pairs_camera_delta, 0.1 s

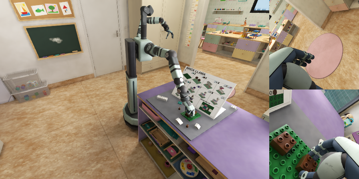R 424 190 987, 5 83 55, 47 47 -75, 31, tips 13 16 104, 20 59 105, 6 59 105, -9 36 47. L 485 -717 1750, 3 84 55, -96 17 -22, 81, tips 13 10 103, 18 -89 104, 3 -89 105, -11 -90 102. Base. Camera 752, -3 -84 -55

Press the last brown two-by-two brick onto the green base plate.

R: position x=+0 y=-9 z=-5 grip=+10 thumb thumb_x=-1 thumb_y=-6 thumb_z=+0 index index_x=+0 index_y=+7 index_z=+0 middle middle_x=+0 middle_y=+7 middle_z=+0 ring ring_x=+0 ring_y=+0 ring_z=+2 | L: position x=+0 y=+0 z=+0 | base forward=+0 left=+0 turn_left=+0.0
